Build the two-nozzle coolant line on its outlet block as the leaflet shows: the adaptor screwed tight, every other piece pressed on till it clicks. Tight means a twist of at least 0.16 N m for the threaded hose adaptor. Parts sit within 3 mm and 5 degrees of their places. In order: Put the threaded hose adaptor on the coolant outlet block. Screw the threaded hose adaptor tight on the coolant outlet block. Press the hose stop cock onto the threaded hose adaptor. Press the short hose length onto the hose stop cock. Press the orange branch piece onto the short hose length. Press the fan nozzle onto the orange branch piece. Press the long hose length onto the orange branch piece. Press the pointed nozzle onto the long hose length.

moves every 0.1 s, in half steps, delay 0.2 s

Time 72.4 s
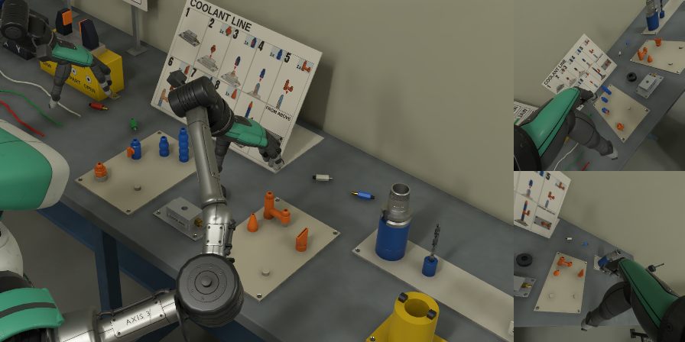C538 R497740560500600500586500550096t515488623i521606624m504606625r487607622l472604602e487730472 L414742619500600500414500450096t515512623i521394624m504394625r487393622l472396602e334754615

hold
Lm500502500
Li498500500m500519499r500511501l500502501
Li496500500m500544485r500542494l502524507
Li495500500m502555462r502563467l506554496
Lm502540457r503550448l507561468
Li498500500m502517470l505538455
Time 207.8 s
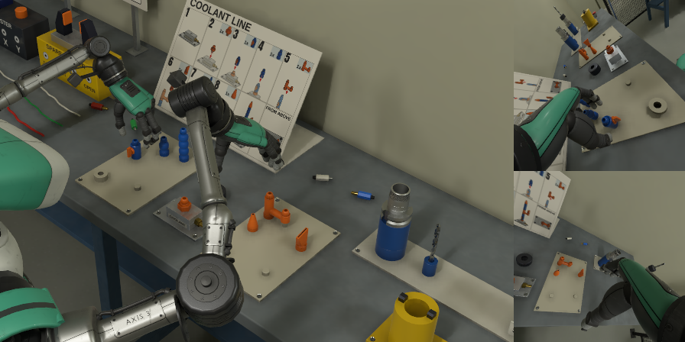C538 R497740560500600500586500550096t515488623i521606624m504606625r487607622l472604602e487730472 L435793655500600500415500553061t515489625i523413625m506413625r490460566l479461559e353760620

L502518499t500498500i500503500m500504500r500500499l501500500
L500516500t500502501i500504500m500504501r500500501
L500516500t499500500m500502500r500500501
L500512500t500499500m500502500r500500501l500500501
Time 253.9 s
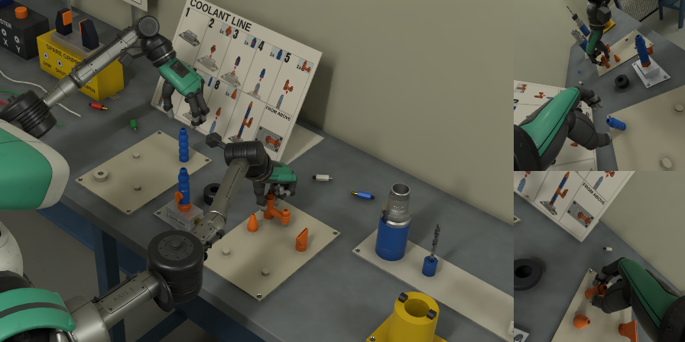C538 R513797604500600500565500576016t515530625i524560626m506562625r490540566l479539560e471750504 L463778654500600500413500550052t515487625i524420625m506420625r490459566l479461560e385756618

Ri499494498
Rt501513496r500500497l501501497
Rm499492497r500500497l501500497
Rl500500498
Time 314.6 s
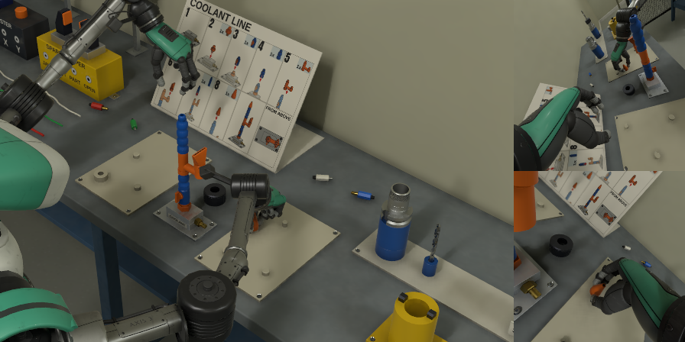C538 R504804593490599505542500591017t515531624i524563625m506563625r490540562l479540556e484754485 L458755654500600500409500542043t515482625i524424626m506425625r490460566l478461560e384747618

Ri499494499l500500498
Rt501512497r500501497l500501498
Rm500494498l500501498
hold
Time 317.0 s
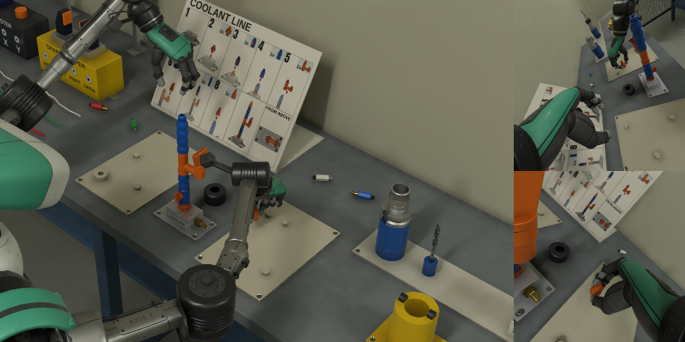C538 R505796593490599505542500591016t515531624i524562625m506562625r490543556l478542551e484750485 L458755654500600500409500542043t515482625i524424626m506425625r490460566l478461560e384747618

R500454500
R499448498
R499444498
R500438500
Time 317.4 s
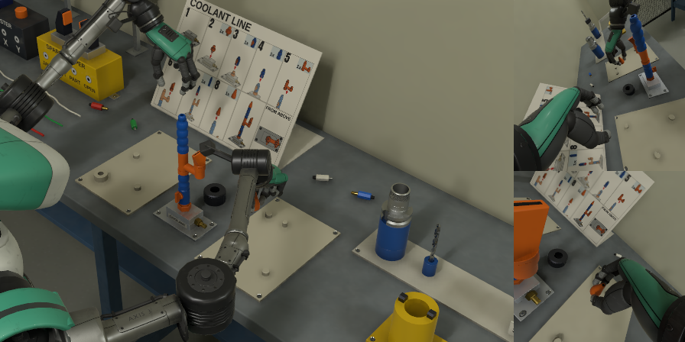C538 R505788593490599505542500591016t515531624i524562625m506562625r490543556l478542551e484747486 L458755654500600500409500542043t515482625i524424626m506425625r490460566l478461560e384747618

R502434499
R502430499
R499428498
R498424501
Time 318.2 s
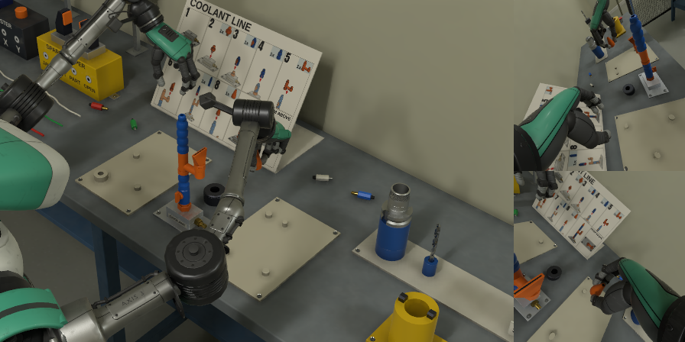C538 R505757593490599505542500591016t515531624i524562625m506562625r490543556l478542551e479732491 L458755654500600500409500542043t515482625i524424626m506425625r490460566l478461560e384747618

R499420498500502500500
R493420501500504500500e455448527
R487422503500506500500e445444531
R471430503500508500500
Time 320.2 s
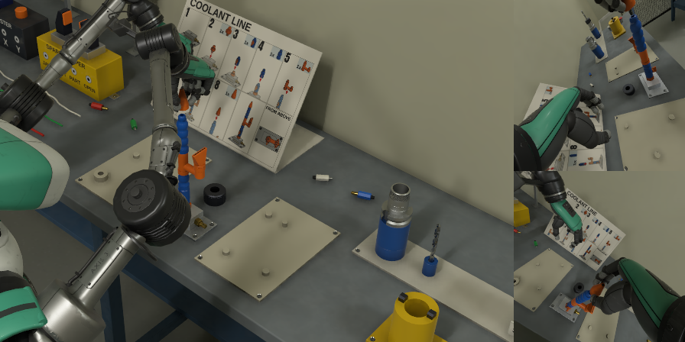C538 R468731600491599506558500582016t515531624i523562625m506562625r490543556l478542551e464711496 L458755654500600500409500542043t515482625i524424626m506425625r490460566l478461560e384747618

hold
hold
hold
hold
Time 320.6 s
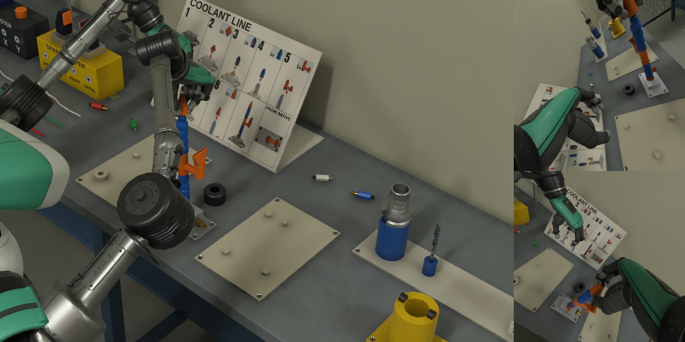C538 R467734600490599507558500581016t515531624i523562625m506562625r490543556l478542551e465712496 L458755654500600500409500542043t515482625i524424626m506425625r490460566l478461560e384747618

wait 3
R499500498502500499500t501516495i499490497m500494498
R499500498506500501500m500493498
R499502498510500502500
R497502497510500502500m500493497
R497504497507500502500
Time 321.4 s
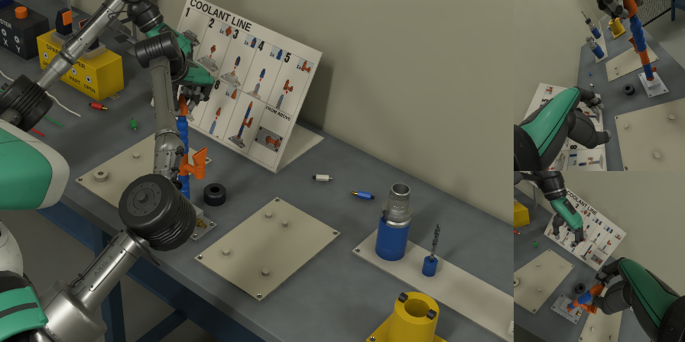C538 R467734600490599510558498581016t514531624i524562625m506562625r490543556l478542551e467712494 L458755654500600500409500542043t515482625i524424626m506425625r490460566l478461560e384747618

R499504498505500503500
R500504500
R500504500
hold
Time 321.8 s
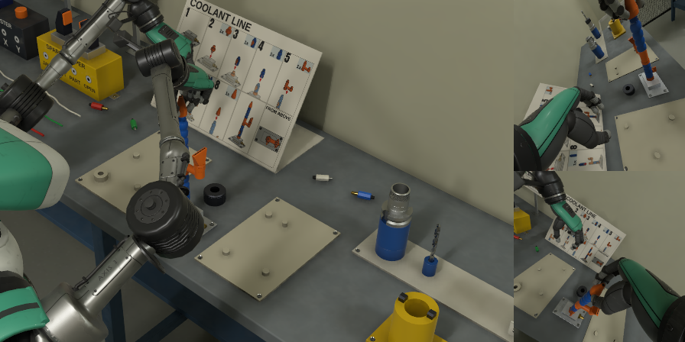C538 R467735600488598514558495581016t514531624i524562625m506562625r490543556l478542551e469713491 L458755654500600500409500542043t515482625i524424626m506425625r490460566l478461560e384747618

R499502498
hold
R500502500
R500502500t503516495
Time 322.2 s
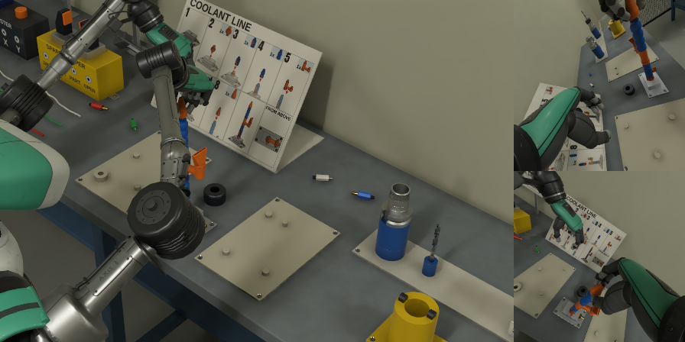C538 R467736600488598514558495581016t514531624i524562625m506562625r490543556l478542551e470713491 L458755654500600500409500542043t515482625i524424626m506425625r490460566l478461560e384747618

R500504500t503511497i498493497m500496498
hold
R500504500
R500504500t502513496i499492497m500495498 L500500500
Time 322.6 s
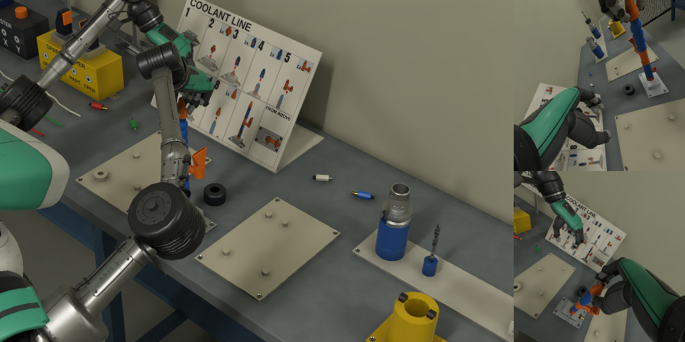C538 R467736600488598514558495581016t515531624i524562625m506562625r490543556l478542551e470713491 L458755654500600500409500542043t515482625i524424626m506425625r490460566l478461560e384747618

R500506500t502514496i499491497
Rt502516495i499490497m500494498
R498506501t502517495
R498508501
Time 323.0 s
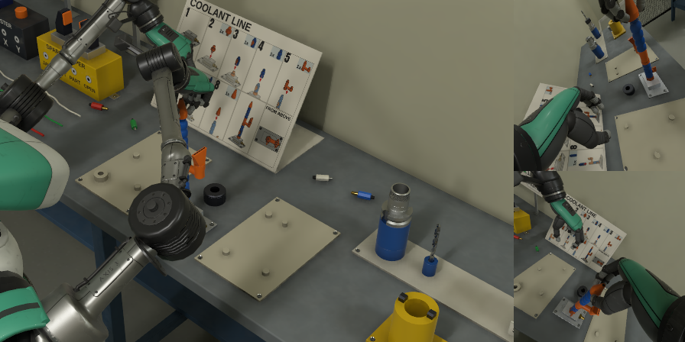C538 R467736600488598514558495581016t515531624i524562625m506562624r490543556l478542551e470713491 L458755654500600500409500542043t515482625i524424626m506425625r490460566l478461560e384747618

Ri498490497
R500510500
hold
R498512501
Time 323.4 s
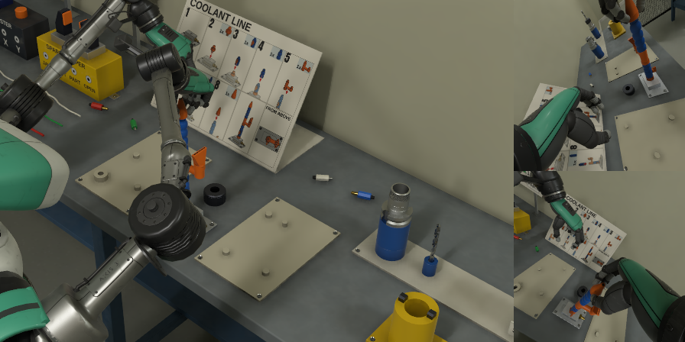C538 R467737600488598515559495581016t515531624i524562625m506562624r490543556l478542551e470713491 L458755653500600500409500542043t515482625i524424626m506425625r490460566l478461560e384747618

R498512501
hold
R498514501
hold
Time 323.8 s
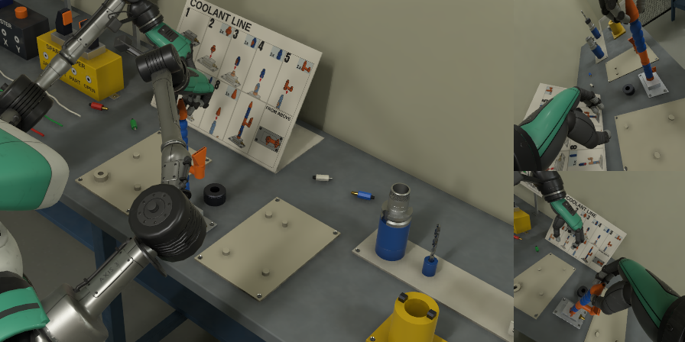C538 R467737600488598515559495581016t515531624i524562625m506562624r490543556l478542551e470713491 L458755653500600500409500542043t515482625i524424626m506425625r490460566l478461560e384747618

R500514500
R500516500
R500518503
hold
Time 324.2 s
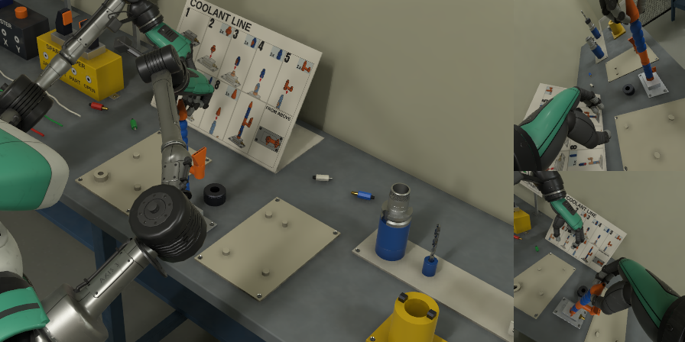C538 R467737600488598515559495581016t515531624i524562625m506562624r490543556l478542551e470714491 L458755653500600500409500542043t515482625i524424626m506425625r490460566l478461560e384747618

R500516503497500500500
hold
hold
Rt502519494i498488496m500493498
R498518501494500502500t502520493m500492498
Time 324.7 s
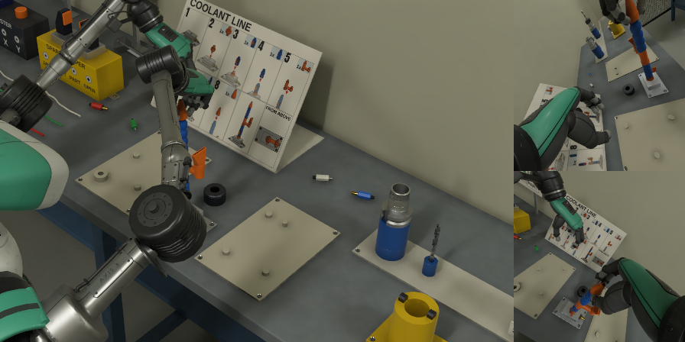C538 R467737600489598515559495581016t515531624i524562625m506562624r490543556l478542551e470714491 L458755653500600500409500542043t515482625i524424626m506425625r490460566l478461560e384747618

R498520501
Ri497487496
R500520503
R500518503
hold
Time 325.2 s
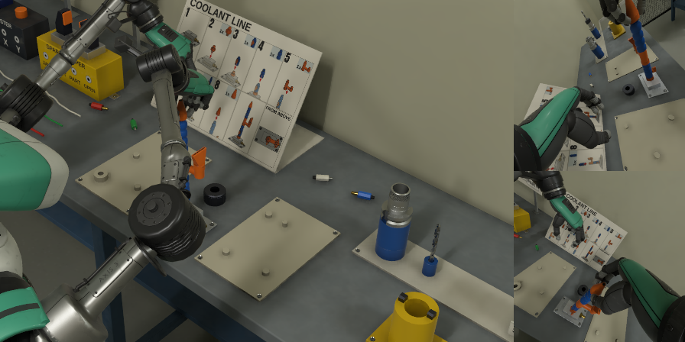C538 R467738600488598513559496581016t515532624i524562625m506562625r490543556l478542551e470714492 L458755653500600500409500542043t515482625i524424626m506425625r490460566l478461560e384747618

R498516501
R500518500
hold
R500518503
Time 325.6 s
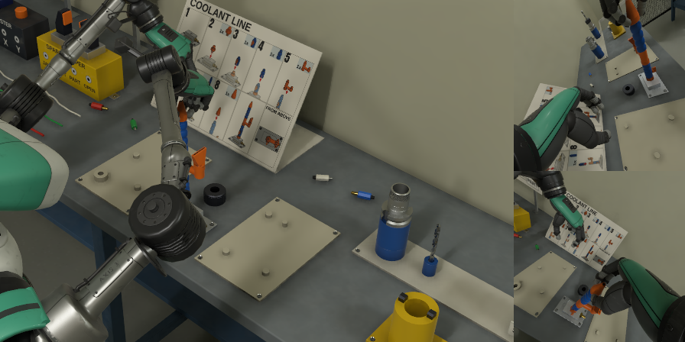C538 R467738600488598513559496581016t515532624i524562625m506562625r490543556l478542551e470714492 L458755653500600500409500542043t515482625i524424626m506425625r490460566l478461560e384747618

R500520503
hold
hold
R500522503
hold
Rt502521493i498489497m499491496
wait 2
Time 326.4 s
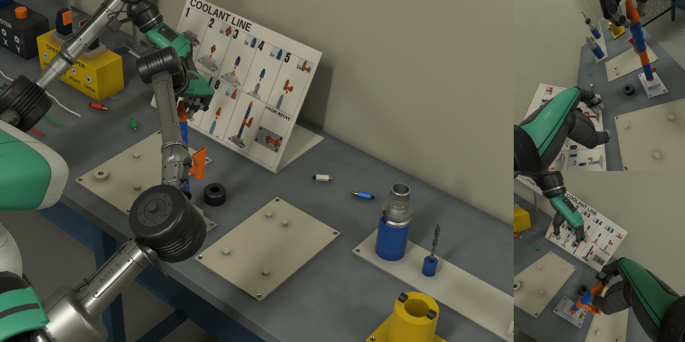C538 R467738600488598514559496581015t515532624i524563625m506562624r490543556l478542551e470714491 L458755653500600500409500542043t515482625i524424626m506425625r490460566l478461560e384747618

R501516502
R503512503
R501508504
R500504503
R498500501498500501500
R498498501
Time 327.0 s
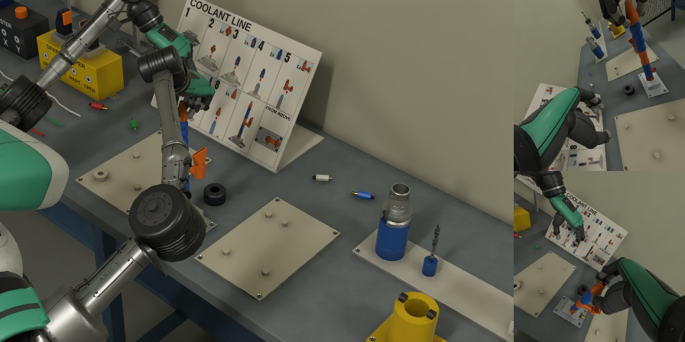C538 R467738600488598513559497581015t515532624i524563625m505562624r490543556l478542551e470714492 L458755653500600500409500542043t515482625i524424626m506425625r490460566l478461560e384747618

R500496500
R500494500t502518494i499490497m501493498
Rt502515495i499492497m501495498
Rt502516495i499491497m500494498
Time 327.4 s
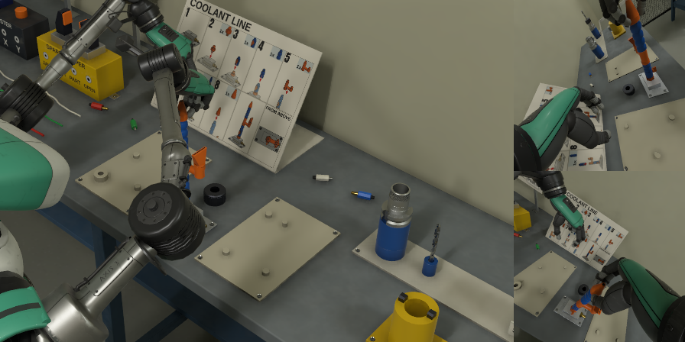C538 R467738600487598512559498581016t514532624i523563626m505562624r490543556l478542551e470714492 L458755654500600500409500542043t515482625i524424626m506425625r490460566l478461560e384747618

Rt502518494i498490497m500492497
Rt503520493
Rt503521492i498489496m500491496
Rt503521493
hold
hold
R499498498
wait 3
Rt502513496i499493498m500495498
Rt500502500i500499500m500499500
Rt500499500i500501500m500501500
Rt500499500i500502500m500502500
Rt500499500i500502500m500502500
Rt500498500i500503500m500502500
Rt500493500i500507500m500507500r500499502l500499502
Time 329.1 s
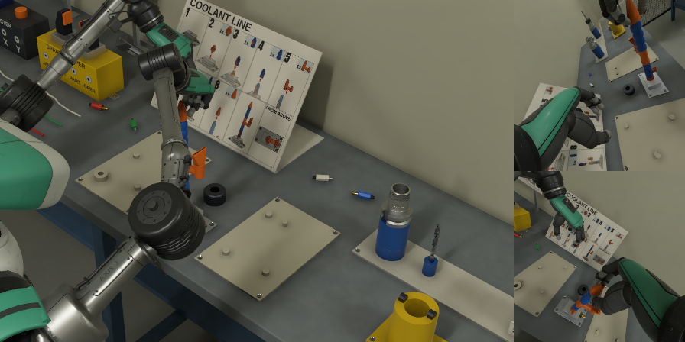C538 R467738600487598513559497581021t514529625i524564626m506564625r490543556l478542551e470714492 L458755654500600500409500542043t515482625i524424626m506425625r490460566l478461560e384747618

Rt501489500i499511500m500512500r500499504
Rm500509500r500497505l501498505
Rm500505500r500499506l500499504
Rl500500503
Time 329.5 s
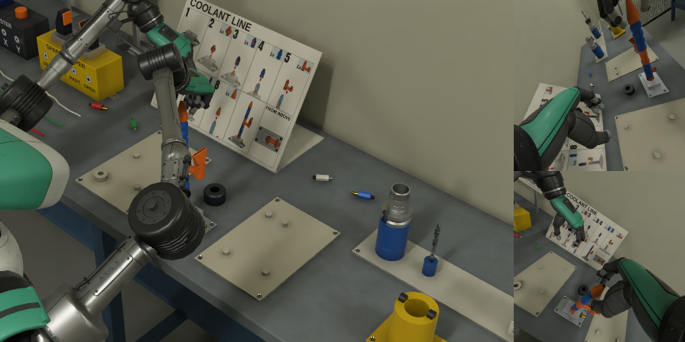C538 R467738600487598512559497581041t515519625i524575626m506575625r490541560l478541554e470714492 L458755654500600500409500542043t515482625i524424626m506425625r490460566l478461560e384747618

Rr500501503l500500502
Rr500500502
R500500500r500500502l500500501
Rl500500501
hold
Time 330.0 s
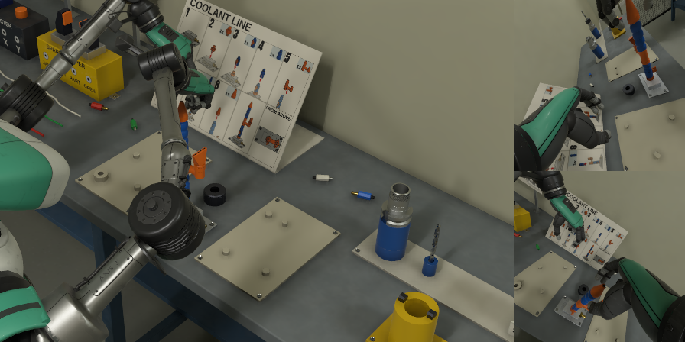C538 R467738600487598512559498581044t515517625i523576626m506576625r490541565l478540558e470714492 L458755654500600500409500542043t515482625i524424626m506425625r490460566l478461560e384747618

Rl501499502
Rl501499501
hold
R499496498
R499490498
R499482498
R499472498
R500464500
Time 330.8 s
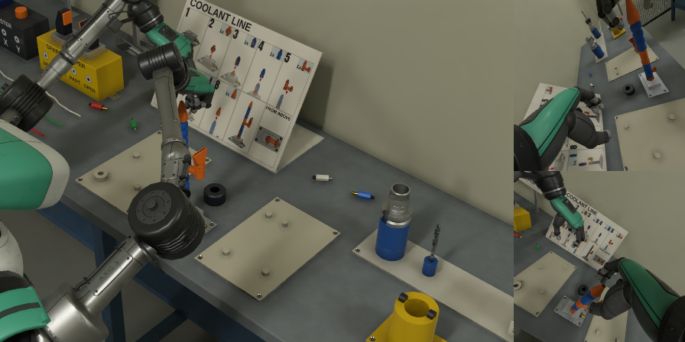C538 R467737600487598512559498581044t515517625i523576626m506576625r490541566l479539559e469714492 L458755654500600500409500542043t515482625i524424626m506425625r490460566l478461560e384747618

R500454500e475476508
R503448497e471470503
R511446485499502498500
R523456468497504497500
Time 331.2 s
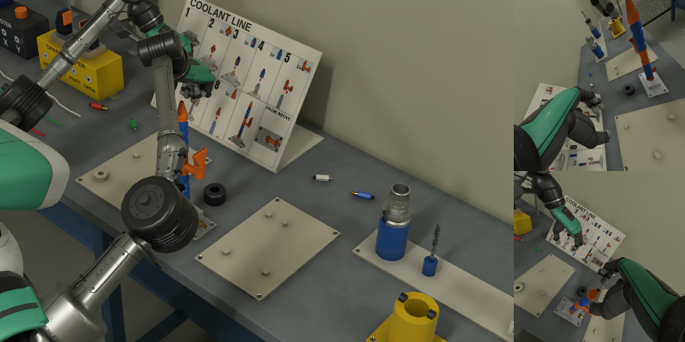C538 R467730600487598512559498581044t515517625i523576626m506576625r490541566l479539559e466711494 L458755654500600500409500542043t515482625i524424626m506425625r490460566l478461560e384747618

R537472451496506495500
R547486440493506495500
R550494435493506495500
R550498435493506495500
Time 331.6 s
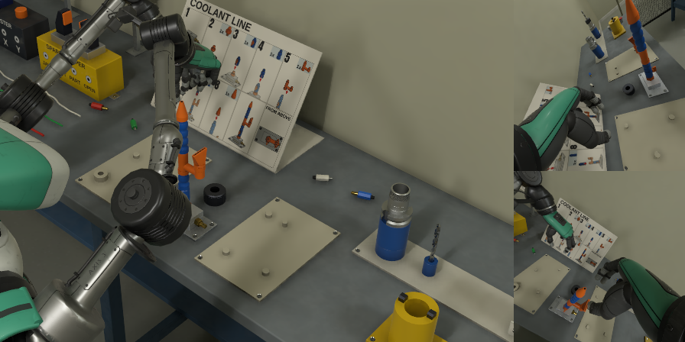C538 R472721594489599511561498579044t515517625i523576626m506576625r490541566l479539559e465706490 L458755654500600500409500542043t515482625i524424626m506425625r490460566l478461560e384747618

R550500435493506495500
R547500435493506495500
R547502435493506495500
R547506437495506497500
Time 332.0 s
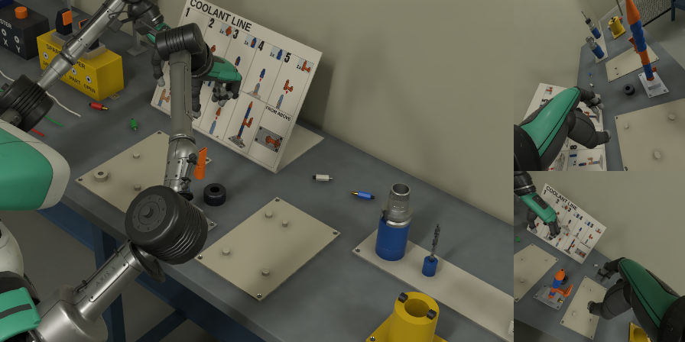C538 R482720580493600507564499577044t515517625i523576626m506576625r490541566l479539559e471705479 L458755654500600500409500542043t515482625i524424626m506425625r490460566l478461560e384747618

R546510443495506497500
R541516450495506497500
R532524457496506495500
R523530468496504495500
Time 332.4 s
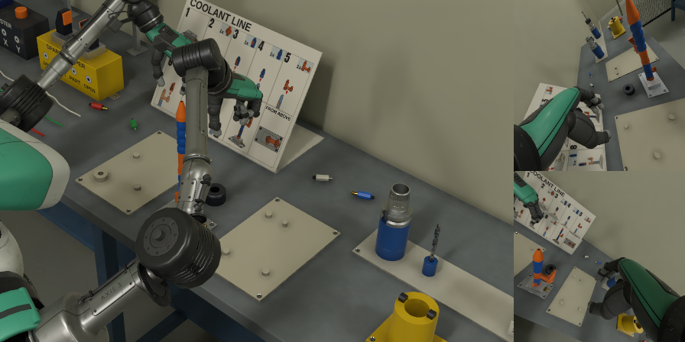C538 R492722567496600504568500574044t515517625i523576626m506576625r490541566l479539559e476706468 L458755654500600500409500542043t515482625i524424626m506425625r490460566l478461560e384747618

R513532481495502497500
R505530491496502498500
R500522497
R499514498
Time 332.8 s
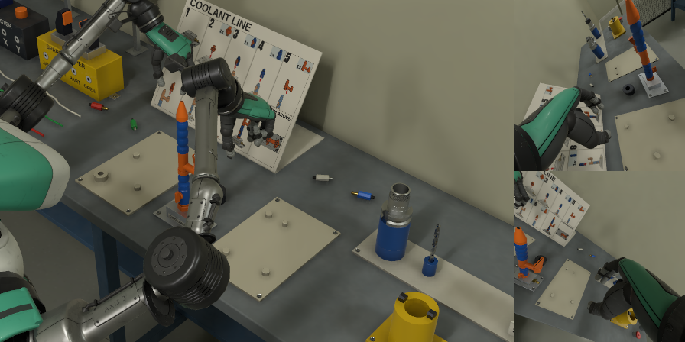C538 R498728560499600501570500572044t515517625i523576626m506576625r490541566l479539559e479709462 L458755654500600500409500542043t515482625i524424626m506425625r490460566l478461560e384747618

hold
hold
hold
hold
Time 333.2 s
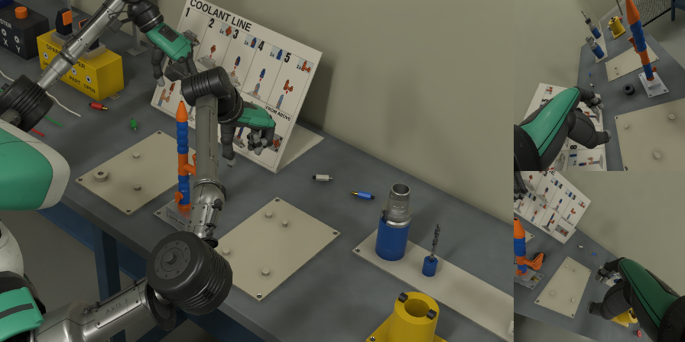C538 R498731560500600500570500571044t515517625i523576626m506576625r490541566l479539559e480710461 L458755654500600500409500542043t515482625i524424626m506425625r490460566l478461560e384747618

hold
hold
hold
hold
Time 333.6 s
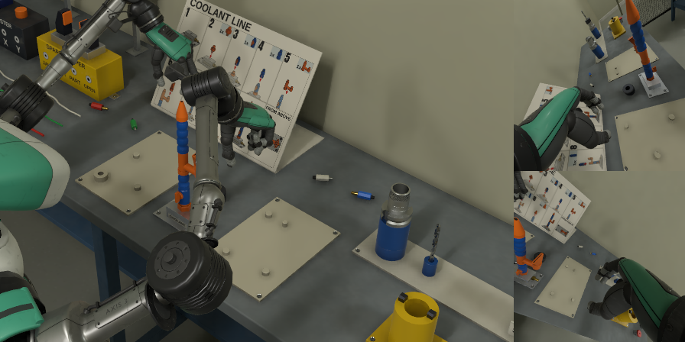C538 R498731560500600500570500571044t515517625i523576626m506576625r490541566l479539559e480710461 L458755654500600500409500542043t515482625i524424626m506425625r490460566l478461560e384747618

hold
hold
hold
hold
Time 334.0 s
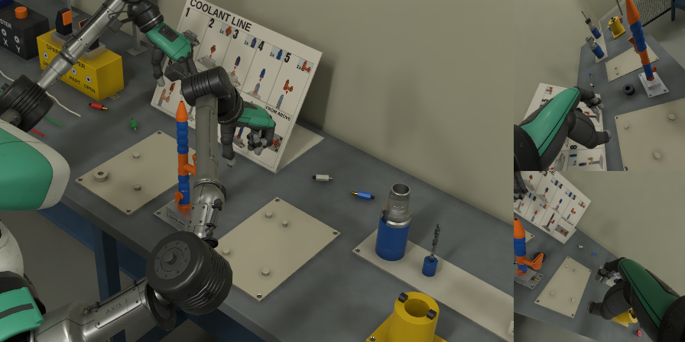C538 R498731560500600500570500571044t515517625i523576626m506576625r490541566l479539559e480710461 L458755654500600500409500542043t515482625i524424626m506425625r490460566l478461560e384747618

done
